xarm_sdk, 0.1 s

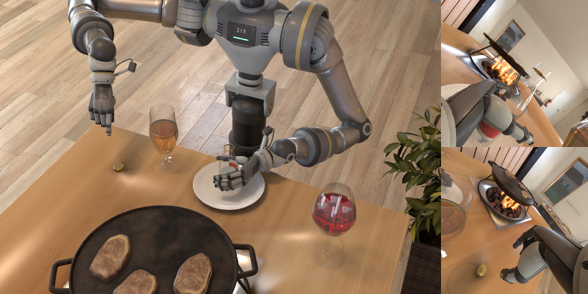R 504 -222 162, 0 0 -100, 90 43 0, 29, tips 12 11 104, 13 68 105, 5 36 62, -8 34 56, -18 33 50. L 451 79 74, 34 -94 -3, -94 -34 -3, 76, tips 12 5 105, 18 -84 105, 4 -83 105, -10 -84 102, -23 -83 88. Camera 1442 545 1069, -69 -32 -64, -42 91 0
right.set_servo_cartesian([503.8, -221.5, 161.9, -180.0, -0.1, 115.4])
right.set_gripper_position(303)
right.move_thumb(12.2, 10.7, 104.3)
right.move_index(12.6, 67.9, 105.5)
right.move_middle(5.2, 36.2, 62.2)
right.move_ring(-8.1, 33.5, 55.7)
right.move_little(-17.6, 32.7, 50.2)
left.set_servo_cartesian([450.5, 79.1, 74.4, -142.5, -87.5, -107.4])
left.set_gripper_position(799)
left.move_thumb(12.4, 5.0, 104.6)
left.move_index(17.8, -83.5, 105.1)
left.move_middle(3.7, -83.2, 104.8)
left.move_ring(-10.0, -83.9, 102.4)
left.move_little(-23.4, -83.4, 88.0)

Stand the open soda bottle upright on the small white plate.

right.set_servo_cartesian([503.6, -221.6, 161.9, -180.0, -0.1, 115.4])
right.set_gripper_position(304)
right.move_thumb(12.2, 10.8, 104.3)
right.move_index(12.6, 67.8, 105.5)
right.move_middle(5.2, 36.2, 62.3)
right.move_ring(-8.2, 33.5, 55.6)
right.move_little(-17.3, 32.6, 50.2)
left.set_servo_cartesian([446.5, 90.5, 78.4, -142.4, -87.5, -107.5])
left.set_gripper_position(800)
left.move_thumb(12.5, 4.9, 104.6)
left.move_index(17.8, -83.6, 105.1)
left.move_middle(3.8, -83.4, 104.8)
left.move_ring(-10.0, -84.1, 102.3)
left.move_little(-23.4, -83.2, 88.1)
